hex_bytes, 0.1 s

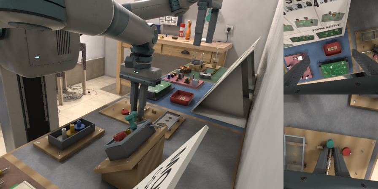R 9 320 608, 0 100 0, -86 0 51, 17. L 243 81 782, 0 100 0, -57 0 -82, 128. Camera 342, 3 38 93, 100 -8 0

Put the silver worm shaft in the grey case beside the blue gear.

7FB8008038077F77FFFF8800800800800800800000
